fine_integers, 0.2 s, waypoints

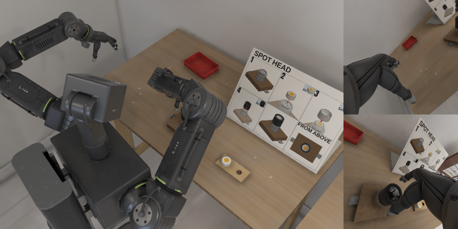R 462 120 135, 1 0 -100, 91 -42 1, 78, tips 13 -7 104, 19 82 106, 5 86 105, -8 34 56, -18 33 50. L 329 461 247, 0 0 -100, -100 0 0, 81, tips 13 10 103, 18 -89 104, 3 -90 105, -11 -90 102, -24 -88 86. Base. Camera -114 -587 1156, 37 53 -76, 78 -62 -5
46175,11954,13482,26425,16891,48,7840,1257,-698,10414,1942,8204,10645,539,8600,10493,-833,3360,5577,-1814,3264,5037,32888,46131,24671,22195,-22195,0,8060,1262,1035,10330,1774,-8904,10425,335,-8954,10525,-1055,-9012,10210,-2368,-8787,8574,0,0,0

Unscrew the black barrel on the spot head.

46198,11943,12338,26422,16891,45,7876,1272,-716,10410,1966,8574,10508,535,8639,10523,-857,3367,5613,-1795,3264,5047,32894,46123,24670,22191,-22191,2,8060,1262,1035,10330,1774,-8904,10425,334,-8954,10525,-1055,-9012,10210,-2368,-8788,8574,-10,-14,-1
